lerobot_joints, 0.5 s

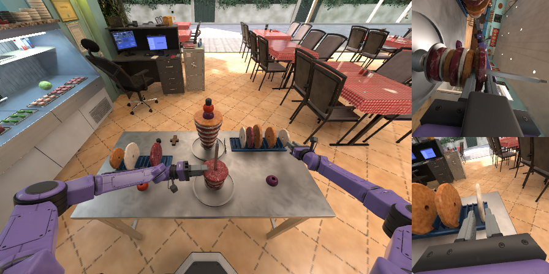R joints 62 64 89 65 94 -8 -1, 693 -515 103, 93 1 -37, 1 -100 0, 23. L joints 70 47 74 97 33 -46 -36, 472 5 165, 8 -100 0, 0 0 100, 24. Torso joints 778. Base. Head 0 45. Camera 131 0 717, 71 0 -70, 0 -100 0
{"right_j1.pos": 62.1, "right_j2.pos": 63.8, "right_j3.pos": 89.3, "right_j4.pos": 64.7, "right_j5.pos": 94.4, "right_j6.pos": -7.7, "right_j7.pos": -0.7, "right_grip.pos": 25, "left_j1.pos": 69.9, "left_j2.pos": 47.2, "left_j3.pos": 74.1, "left_j4.pos": 96.8, "left_j5.pos": 32.8, "left_j6.pos": -45.8, "left_j7.pos": -35.7, "left_grip.pos": 25, "t1.pos": 777.9, "forward.pos": 0.0, "left.pos": 0.0, "turn_left.pos": 0.0, "pan.pos": 0.1, "tilt.pos": 44.8}

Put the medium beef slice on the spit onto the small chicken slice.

{"right_j1.pos": 62.1, "right_j2.pos": 63.8, "right_j3.pos": 89.3, "right_j4.pos": 64.8, "right_j5.pos": 94.8, "right_j6.pos": -7.7, "right_j7.pos": -1.2, "right_grip.pos": 25, "left_j1.pos": 70.5, "left_j2.pos": 49.6, "left_j3.pos": 73.5, "left_j4.pos": 97.5, "left_j5.pos": 32.6, "left_j6.pos": -47.9, "left_j7.pos": -34.4, "left_grip.pos": 25, "t1.pos": 777.9, "forward.pos": 0.0, "left.pos": 0.0, "turn_left.pos": 0.0, "pan.pos": 0.2, "tilt.pos": 44.8}
